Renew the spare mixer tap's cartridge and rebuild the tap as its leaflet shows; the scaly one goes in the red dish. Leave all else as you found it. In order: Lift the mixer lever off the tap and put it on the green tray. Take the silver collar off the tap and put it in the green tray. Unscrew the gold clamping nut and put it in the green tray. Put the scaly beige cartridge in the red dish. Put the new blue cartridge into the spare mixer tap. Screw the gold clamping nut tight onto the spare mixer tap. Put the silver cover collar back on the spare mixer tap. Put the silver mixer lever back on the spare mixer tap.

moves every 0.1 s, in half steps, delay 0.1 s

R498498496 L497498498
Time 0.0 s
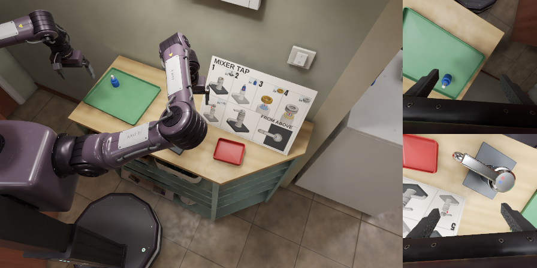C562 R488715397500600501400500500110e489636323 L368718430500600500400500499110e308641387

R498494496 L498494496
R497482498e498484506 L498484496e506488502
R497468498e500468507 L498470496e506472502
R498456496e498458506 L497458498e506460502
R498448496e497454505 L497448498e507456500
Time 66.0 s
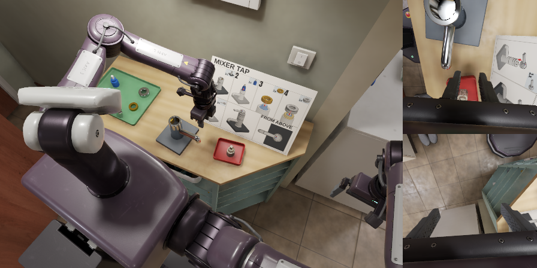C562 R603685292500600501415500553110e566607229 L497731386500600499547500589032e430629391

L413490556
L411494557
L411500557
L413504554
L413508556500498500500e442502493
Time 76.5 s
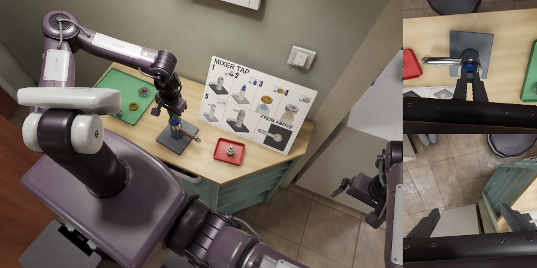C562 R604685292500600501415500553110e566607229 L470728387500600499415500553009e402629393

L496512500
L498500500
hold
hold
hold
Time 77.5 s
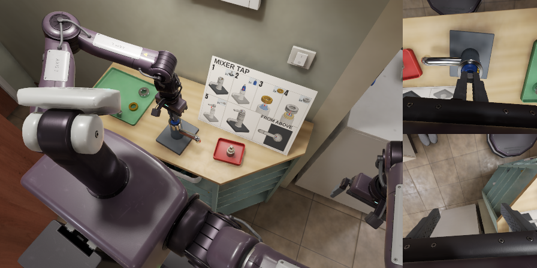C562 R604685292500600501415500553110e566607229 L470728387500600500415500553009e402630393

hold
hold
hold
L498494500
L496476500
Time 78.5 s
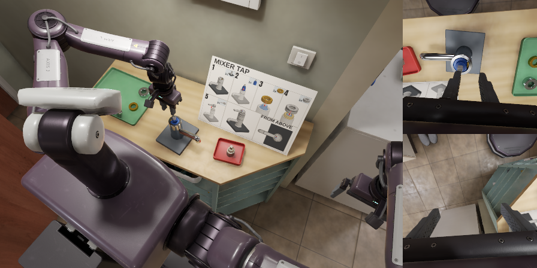C562 R604685292500600501415500553110e566607229 L464719391500600500415501553032e396627391

L423536552
L426542550502500500504
L426550546
L428554546500498500504
L432554545
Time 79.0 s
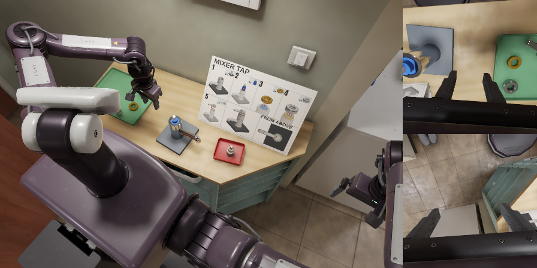C562 R603685292500600501415500553110e566607229 L444731405501600500415501552051e379632386

L432554545500500500504
L432554545502500500500e473530487
L432556543502498500503
L432552543
L438546541
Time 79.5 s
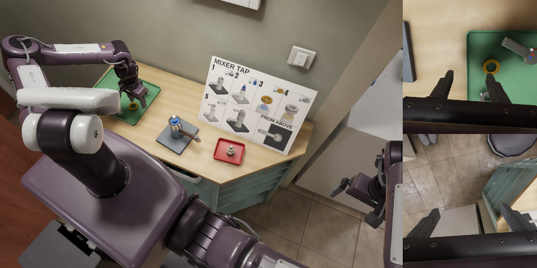C562 R603685292500600501415500553110e566607229 L425746417501600500414501551058e371640382

L451536530
L467524520
L482510509
L496500500500500500505
L500498498
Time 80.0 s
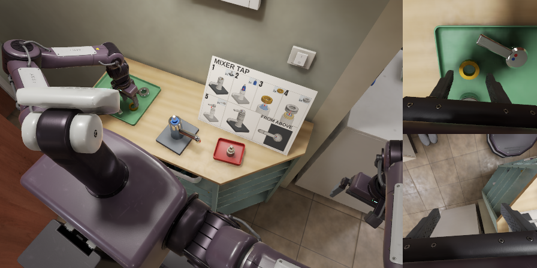C562 R603685292500600501415500553110e566607229 L415754424501600500414501551058e369643381

hold
hold
L500498498502500500505
L500498498502500500497
hold
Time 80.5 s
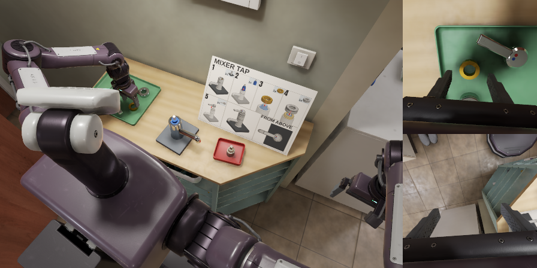C562 R603685292500600501415500553110e566607229 L415754424500600500414500551063e369643381

hold
L498522500
L498542500
L500544498
L500534498
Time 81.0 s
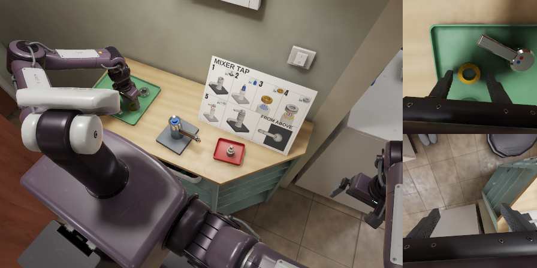C562 R603685292500600501415500553110e566607229 L415761424500600500414500551060e372645383

L498518496
L500504498
hold
L498498498500500500471
hold
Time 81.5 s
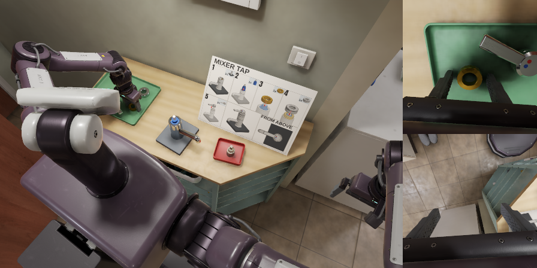C562 R603685292500600501415500553110e566607229 L415763424500600500414500551060e373646384

hold
hold
hold
hold
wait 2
L500476498
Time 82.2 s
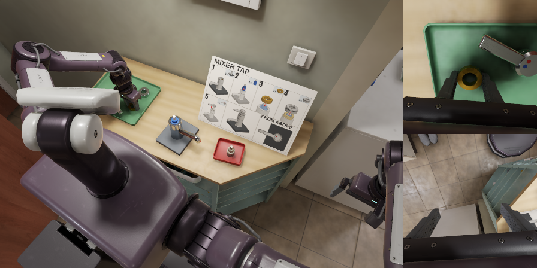C562 R603685292500600501415500553110e566607229 L415763424500600500414500551042e373646384

L504452496
L511442489
L523442481
L542442468
L558446457
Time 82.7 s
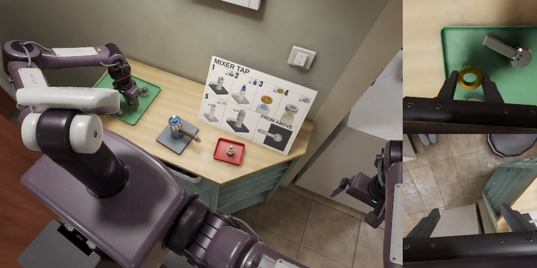C562 R603685292500600501415500553110e566607229 L418752422501600500414500551042e369643381

L568448453
L572448450
L571448448
L571446446
L571448446
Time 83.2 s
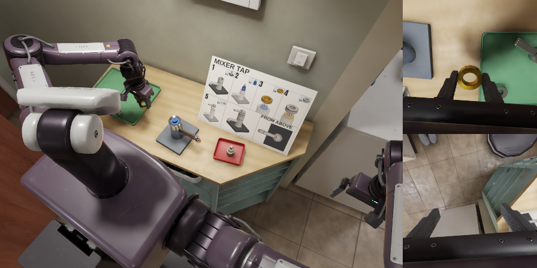C562 R603685292500600501415500553110e566607229 L437737409500600501414500551042e373640384

L571450446e557468525
L571448446e563454523
L573450446e567446519
L573462446e575458516
L570476450
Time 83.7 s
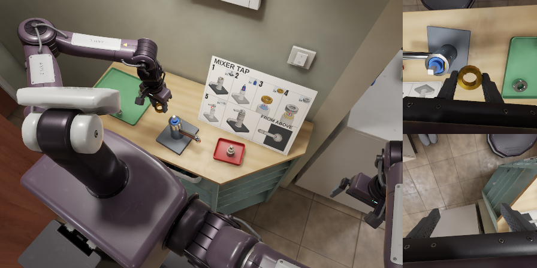C562 R603685292500600501415500553110e566607229 L460722393500600501414500551042e393628391

L550498463
L525514479
L508512492
hold
hold
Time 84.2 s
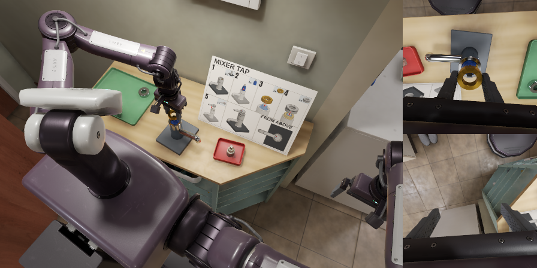C562 R604686292500600501415500553110e566607229 L470723387500600500414500551042e401629392

hold
hold
L500502498
L498504498
L496506500
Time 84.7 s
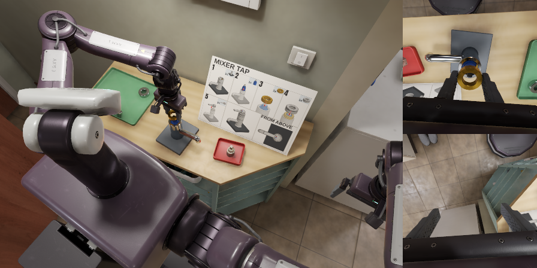C562 R604685292500600501415500553110e566607229 L470723387500600500414500551042e401629392

L496508500
L498510498
L498510498
L498510498
L496510498
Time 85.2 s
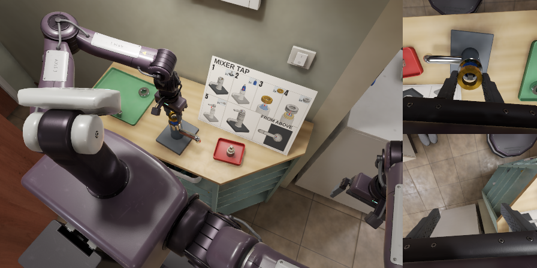C562 R603685292500600501415500553110e566607229 L470725386500600500414500551042e402630393

L496510500
L496510500
L498510498
L498510498
L496510498
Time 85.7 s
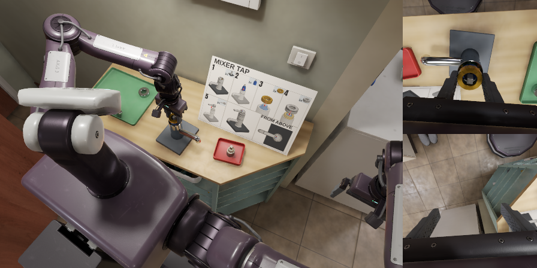C562 R603685292500600501415500553110e566607229 L470729386500600500414500551042e402632393

L496510498
L496508500
L498510498
L498510498
L498498498
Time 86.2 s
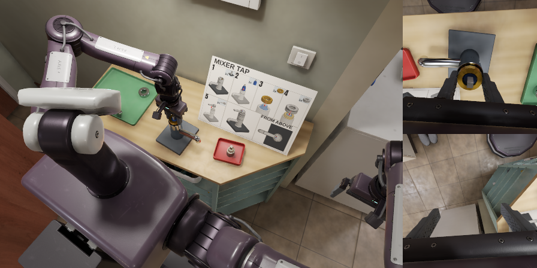C562 R603685292500600501415500553110e566607229 L470731387500600501414500551042e403633393

hold
hold
hold
hold
hold
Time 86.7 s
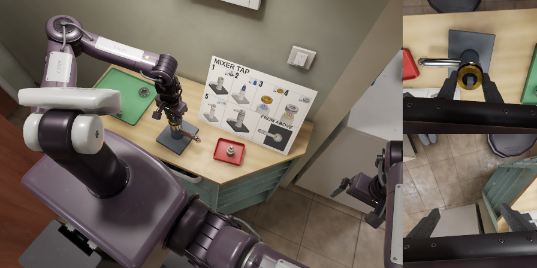C562 R604685292500600501415500553110e566607229 L470731387500600501414500551042e403633393

L498500498498516498500
L498500498498536498500
L498500498498566500500
L498500496498592500500e508488500
L498500496498602500500
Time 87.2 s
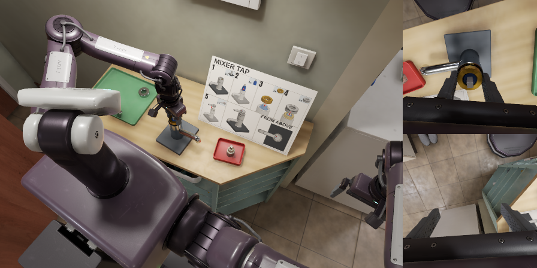C562 R603685292500600501415500553110e566607229 L470731387500600500432500574042e403632393

L498500496498604500500e512480497
L498500496498606500500
L498500496498606500500
L498500496498604500500e514482497
L498500496498606500500
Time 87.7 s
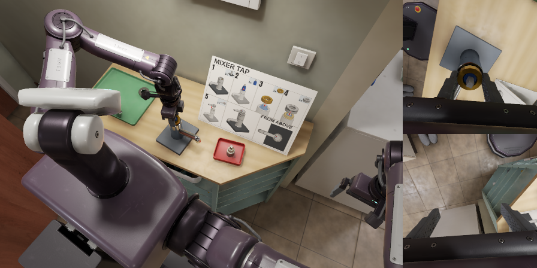C562 R603685292500600501415500553110e566607229 L470731387500600500526500597042e404628393

L498500496500606500500
L498500496500604502500
L498500496500604502500e512494499
L498500496500606500500
L498500496500606502500e506502502
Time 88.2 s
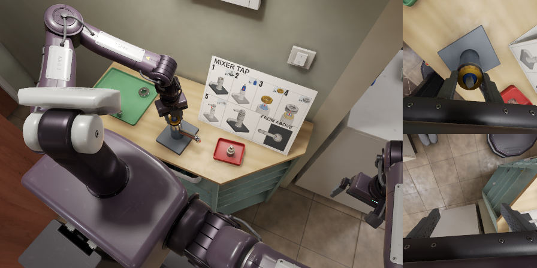C562 R603685292500600501415500553110e566607229 L471731387500600500596500530042e406624392

L498500496500604502500
L498498496500604502500
L498498496500606502500e504506502
L496498496500606502500
L496498496500604502500
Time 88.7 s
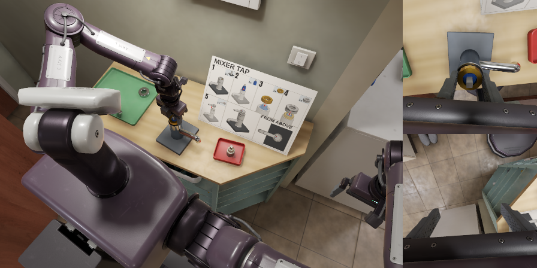C562 R603685292500600501415500553110e566607229 L471731386500600500575500434042e406624392

L496498496500604502500e504504502
L496498496500606500500
L496498496500606500500e506500500
L496498496500604500500e504506502
L496498496500604500500
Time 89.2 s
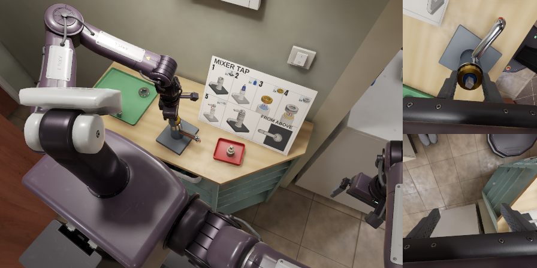C562 R604685292500600501415500553110e566607229 L471731386500600500484500401042e406623392

L498498496502606500500e508498500
L496498498502606500500
L496498498500602500500
L496498498500584500500
L498498498500562500514
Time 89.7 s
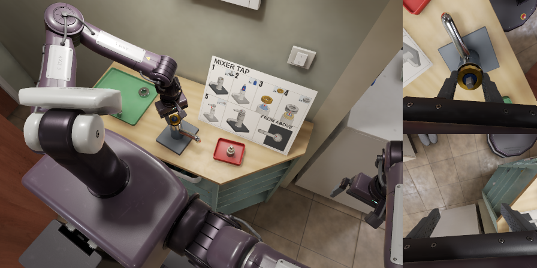C562 R604685292500600501415500553110e566607229 L470731386500600500405500468042e407621391

L498498498500534500511
hold
hold
L496498500500498500500
L496498500500484500500
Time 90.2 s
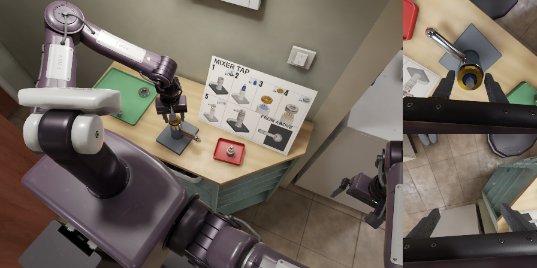C562 R604685292500600501415500553110e566607229 L470731386500600500401500489053e408621391

L496498500500466500500
L498498500500438500500
L498498500502410500500
L496500500502400500500
L496500498500400498500
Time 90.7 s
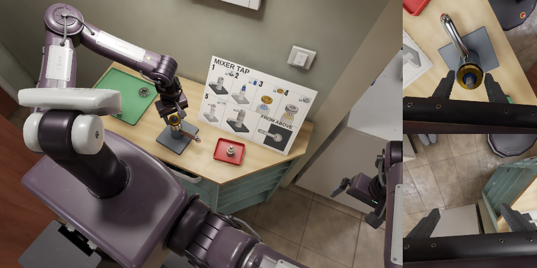C562 R603685292500600501415500553110e566607229 L470731386500600501417500445053e407623392

L496500498500400498500
L496500500500398500500
L498498500500398500500e504512502
L498498500500400500500
L498500498500400500500
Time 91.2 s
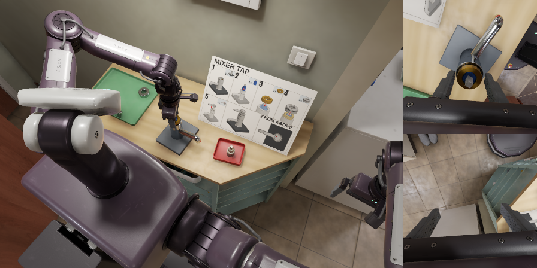C562 R603685292500600501415500553110e566607229 L470731386500600500499500400053e404629393

L498500498500398500500
L496498500500398500500
L496498500500400500500e498512502
L498500498500400500500
L498500498500398500500
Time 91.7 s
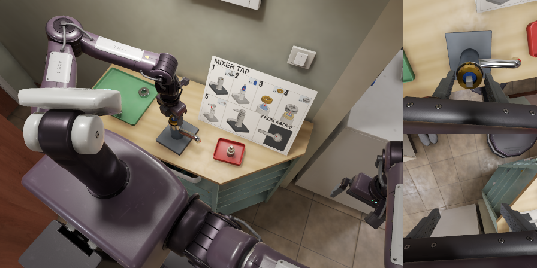C562 R603685292500600501415500553110e566607229 L471731386499600500582500443053e403633393

L496500500502398500500e504498500
L496498500500400500500e510488497
L498498498500400500500
L498498498500400500500e500508502
L496500498500400500500e506492500
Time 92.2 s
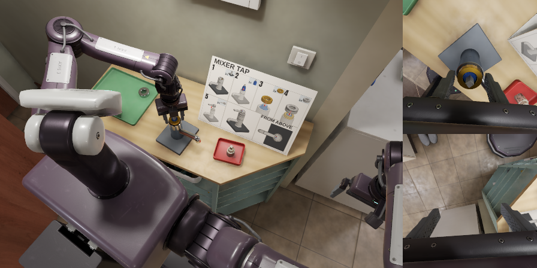C562 R604686292500600501415500553110e566607229 L471731387499600500593501536053e402634393

L496500500500398500500
L498498500500398500500
L498498500500402500500e500500502
L496500500500418500500e508486500
L498500498500440500500
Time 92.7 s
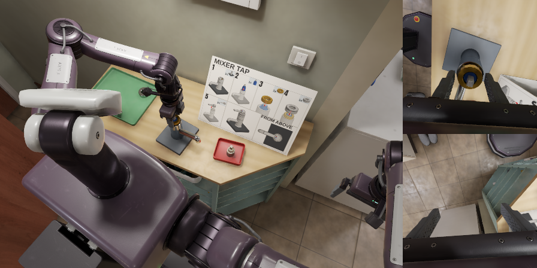C562 R604685292500600501415500553110e566607229 L470731387500600499523501597053e402635394

L498498498500468500500
hold
hold
L496500500500500500478
hold
L498500498
